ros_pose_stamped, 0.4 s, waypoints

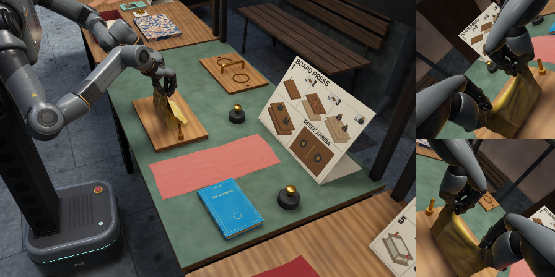R 531 -172 185, 1 0 -100, 89 46 1, 0, tips 17 43 122, 24 55 125, 6 54 124, -13 48 120. L 517 -58 184, 0 0 -100, -98 21 0, 0, tips 16 -45 121, 24 -56 125, 6 -55 124, -13 -49 121. Base. Camera 377 -1291 899, 21 73 -65, 96 -29 -1
right_pose: {position: {x: 0.5310, y: -0.1721, z: 0.1847}, orientation: {x: 0.521, y: 0.854, z: 0.005, w: 0.004}}
right_gripper: {position: 0.0000}
right_thumb: {thumb_x: 0.0165, thumb_y: 0.0429, thumb_z: 0.1217}
right_index: {index_x: 0.0242, index_y: 0.0549, index_z: 0.1249}
right_middle: {middle_x: 0.0056, middle_y: 0.0542, middle_z: 0.1243}
right_ring: {ring_x: -0.0127, ring_y: 0.0483, ring_z: 0.1205}
left_pose: {position: {x: 0.5170, y: -0.0581, z: 0.1844}, orientation: {x: 0.627, y: -0.779, z: -0.001, w: 0.000}}
left_gripper: {position: 0.0000}
left_thumb: {thumb_x: 0.0165, thumb_y: -0.0448, thumb_z: 0.1211}
left_index: {index_x: 0.0243, index_y: -0.0561, index_z: 0.1250}
left_middle: {middle_x: 0.0056, middle_y: -0.0551, middle_z: 0.1241}
left_ring: {ring_x: -0.0128, ring_y: -0.0493, ring_z: 0.1212}
base: {forward: 0.0000, left: 0.0000, turn_left: 0.000}

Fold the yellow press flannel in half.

right_pose: {position: {x: 0.5116, y: -0.1742, z: 0.1688}, orientation: {x: 0.521, y: 0.854, z: 0.004, w: 0.003}}
right_thumb: {thumb_x: 0.0216, thumb_y: 0.0714, thumb_z: 0.1064}
right_index: {index_x: 0.0223, index_y: 0.0345, index_z: 0.1155}
right_middle: {middle_x: 0.0056, middle_y: 0.0449, middle_z: 0.1196}
right_ring: {ring_x: -0.0128, ring_y: 0.0484, ring_z: 0.1205}
left_pose: {position: {x: 0.4979, y: -0.0606, z: 0.1687}, orientation: {x: 0.627, y: -0.779, z: -0.002, w: 0.001}}
left_thumb: {thumb_x: 0.0216, thumb_y: -0.0710, thumb_z: 0.1066}
left_index: {index_x: 0.0223, index_y: -0.0342, index_z: 0.1148}
left_middle: {middle_x: 0.0056, middle_y: -0.0464, middle_z: 0.1196}
left_ring: {ring_x: -0.0128, ring_y: -0.0492, ring_z: 0.1213}
base: {forward: 0.0001, left: 0.0000, turn_left: -0.001}
